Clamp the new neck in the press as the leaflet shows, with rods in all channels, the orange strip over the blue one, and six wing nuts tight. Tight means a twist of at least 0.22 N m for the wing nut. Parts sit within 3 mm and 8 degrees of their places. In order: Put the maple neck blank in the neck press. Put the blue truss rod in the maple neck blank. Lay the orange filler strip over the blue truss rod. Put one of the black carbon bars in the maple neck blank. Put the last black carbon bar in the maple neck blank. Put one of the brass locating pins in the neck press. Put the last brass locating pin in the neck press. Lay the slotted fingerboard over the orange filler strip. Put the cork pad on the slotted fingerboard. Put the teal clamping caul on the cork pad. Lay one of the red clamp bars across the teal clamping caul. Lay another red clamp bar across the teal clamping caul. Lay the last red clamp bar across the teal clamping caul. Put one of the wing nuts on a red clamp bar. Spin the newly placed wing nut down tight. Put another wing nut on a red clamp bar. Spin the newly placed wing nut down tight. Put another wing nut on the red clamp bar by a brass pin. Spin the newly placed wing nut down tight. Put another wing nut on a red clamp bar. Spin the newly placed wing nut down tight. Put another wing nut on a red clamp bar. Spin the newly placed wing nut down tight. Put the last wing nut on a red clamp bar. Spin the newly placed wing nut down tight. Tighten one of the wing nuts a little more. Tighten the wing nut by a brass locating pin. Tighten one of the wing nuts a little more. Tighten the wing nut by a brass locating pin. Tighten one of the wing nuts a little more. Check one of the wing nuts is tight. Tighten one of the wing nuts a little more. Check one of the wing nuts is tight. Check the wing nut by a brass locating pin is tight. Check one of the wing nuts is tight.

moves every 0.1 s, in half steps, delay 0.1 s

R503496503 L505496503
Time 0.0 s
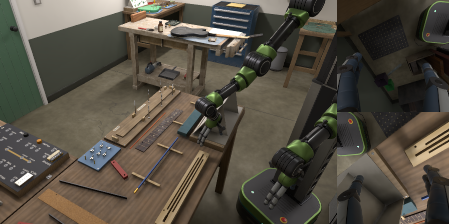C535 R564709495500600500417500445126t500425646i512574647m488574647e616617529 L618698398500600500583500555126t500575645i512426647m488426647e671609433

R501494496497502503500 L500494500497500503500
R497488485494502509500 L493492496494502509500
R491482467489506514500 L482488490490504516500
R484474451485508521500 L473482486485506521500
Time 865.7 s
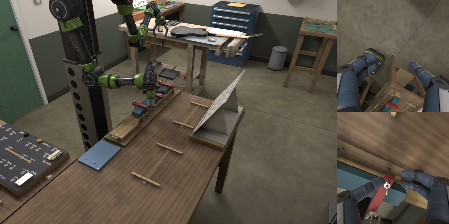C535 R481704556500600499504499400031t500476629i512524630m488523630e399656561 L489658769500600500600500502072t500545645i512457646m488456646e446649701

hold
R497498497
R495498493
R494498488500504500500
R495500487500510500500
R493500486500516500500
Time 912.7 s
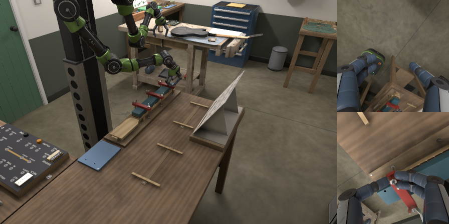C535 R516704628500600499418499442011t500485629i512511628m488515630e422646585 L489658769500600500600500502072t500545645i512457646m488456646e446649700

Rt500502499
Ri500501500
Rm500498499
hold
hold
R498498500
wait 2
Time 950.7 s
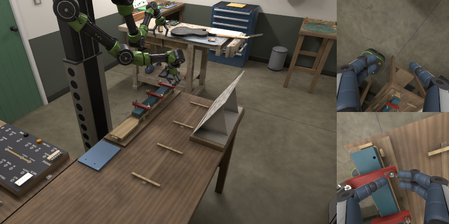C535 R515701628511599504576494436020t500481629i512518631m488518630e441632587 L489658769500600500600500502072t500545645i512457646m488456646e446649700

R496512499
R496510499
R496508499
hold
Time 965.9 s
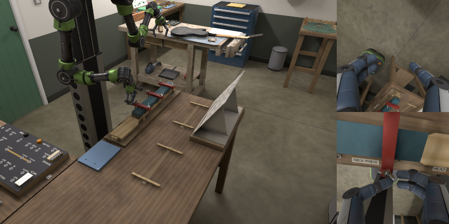C535 R451704570501600499471499404006t500492625i512515630m488515631e361656570 L489658769500600500600500502072t500545645i512457646m488456646e446649701

R511500507500528498500t500494503
R507500504500528498500t500493504
R502500502502520498500t500493504
Rt500493504
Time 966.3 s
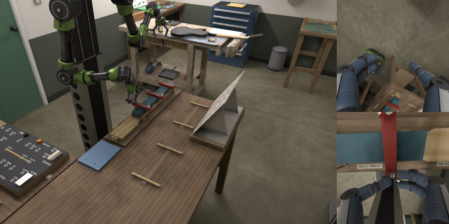C535 R453704572501600499456499410011t500487628i512515630m488515631e360656569 L489658769500600500600500502072t500545645i512457646m488456646e446649701

R500500500500504500500t500498501
hold
hold
hold
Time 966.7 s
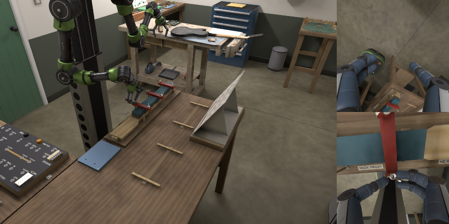C535 R453704572501600499454499411015t500483630i512515630m488515631e360656569 L489658769500600500600500502072t500545645i512457646m488456646e446649701

R498500498500506500500t500501500
R498500498500510500500
R498500500500516500500
R498500500500516500500
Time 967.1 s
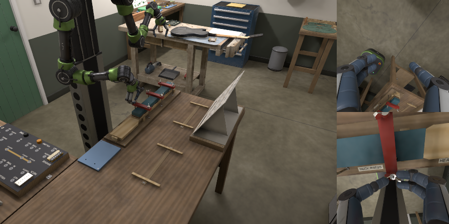C535 R453704572500600499450499413014t500484630i512515630m488514631e359656569 L489658769500600500600500502072t500545645i512457646m488456646e446649701

R498500500500518500500
R498500500500516500500
R498500500500518498500
R498500500500516498500
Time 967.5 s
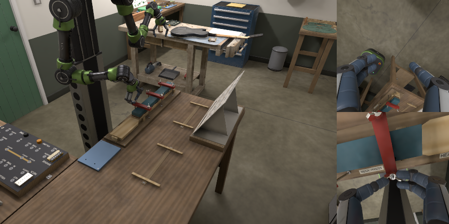C535 R453704572500600499442499419014t500484630i512515630m488514631e358656569 L489658769500600500600500502072t500545645i512457646m488456646e446649701

R500500500500518498500
R500498498500516500500
R500500498500518500500t500500499
R500500498500518500500
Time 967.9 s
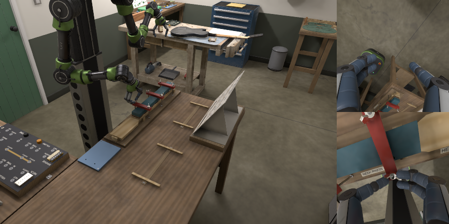C535 R453704572500600499434499425014t500484630i512515630m488514631e356655569 L489658769500600500600500502072t500545645i512457646m488456646e446649701

R500500498500518500500
R500498498500516500500
hold
hold
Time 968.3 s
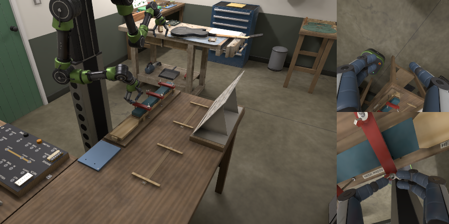C535 R453704573500600498427499431014t500484629i512515631m488514631e355655569 L489658769500600500600500502072t500545645i512457646m488456646e446649701

hold
Rt500501500
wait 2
R500500498500508500500
R500500498500514500500
R500500498500516500500
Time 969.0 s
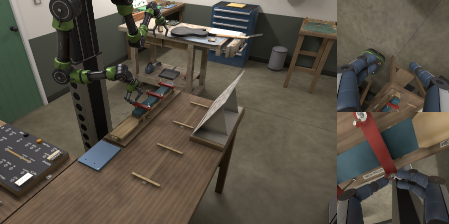C535 R453704573500600498426499432014t500484629i512515631m488514631e355655569 L489658769500600500600500502072t500545645i512457646m488456646e446649701

R500500498500518498500
R498500498500500500500
hold
Ri500499500
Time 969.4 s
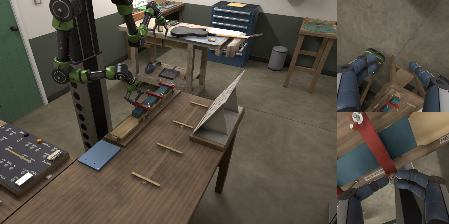C535 R454704573500600498423499437014t500484629i512515631m488514631e354655568 L489658769500600500600500502072t500545645i512457646m488456646e446649701

hold
hold
R498500498500488500500t500498500i500501500m500502500
R498500498500474500500t500496500i500503500m500504500
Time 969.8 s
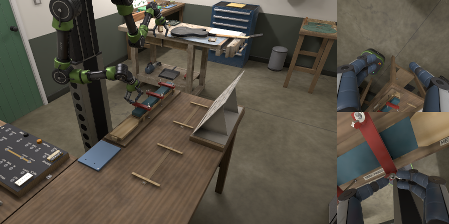C535 R453704573500600498425499434014t500484629i512515631m488514631e354655568 L489658769500600500600500502072t500545645i512457646m488456646e446649701

R497498497500464500500
R497496497502464500500t500496501i500503500m500502500
R497490497502468500500i500502500
R498484498500474500500t500499500
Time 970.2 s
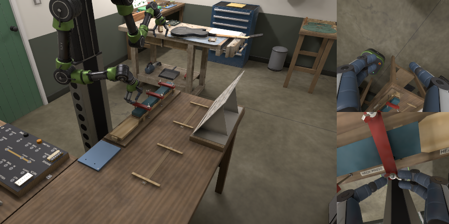C535 R453703572500600498439499421021t500480630i512518631m488518631e356655569 L489658769500600500600500502072t500545645i512457646m488456646e446649701

R498476498500480500500t500501500
R500472498500484500500i500499500
R513474489500494500500
R532478475500504500500
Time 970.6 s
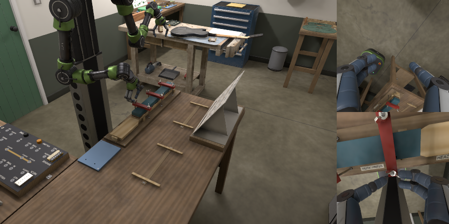C535 R453700572501600498449499414021t500480630i512518631m488518631e359656569 L489658769500600500600500502072t500545645i512457646m488456646e446649701

R562486453500512500500
R586492436500514500500
R604498423500516500500
R604502421500516500500
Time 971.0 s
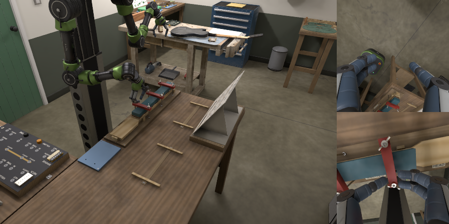C535 R464698565501600498444499417020t500481630i512518631m488518631e369658569 L489658769500600500600500502072t500545645i512457646m488456646e446649701

R588508430500516500500
R563510447500514500500
R534508467
R514504485498506498500
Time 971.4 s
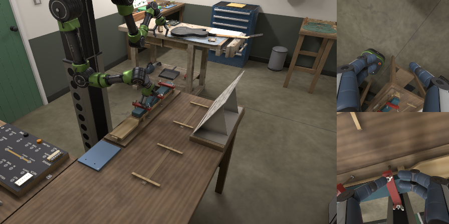C535 R479699554500600499437499423020t500481630i512518631m488518631e385658565 L489658769500600500600500502072t500545645i512457646m488456646e446649701

hold
hold
R498500500500500500500
hold
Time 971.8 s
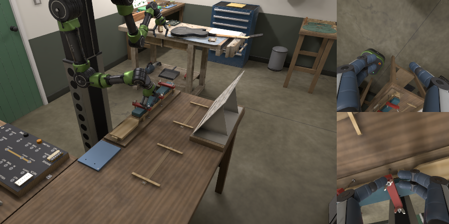C535 R480699553500600498435499424020t500481630i512518631m488518631e386658564 L489658769500600500600500502072t500545645i512457646m488456646e446649701

hold
R494500499
R490502498
R488506497
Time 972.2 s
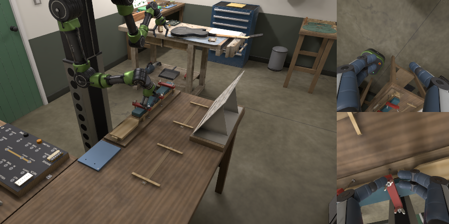C535 R480700553500600498435499424020t500481630i512518631m488518631e387658564 L489658769500600500600500502072t500545645i512457646m488456646e446649701

R488510497
R490512498
R493514496
R495514497
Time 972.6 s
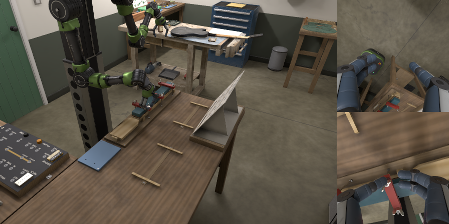C535 R478701552500600498435499424020t500481630i512518631m488518631e385658565 L489658769500600500600500502072t500545645i512457646m488456646e446649701

R495514497
R496512499
R496510499
hold
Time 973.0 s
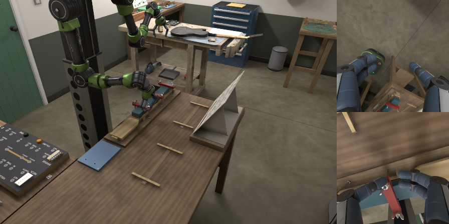C535 R478704552500600498435499424020t500481630i512518631m488518631e385658565 L489658769500600500600500502072t500545645i512457646m488456646e446649701

hold
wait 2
R494498499
R492498498
R490498500
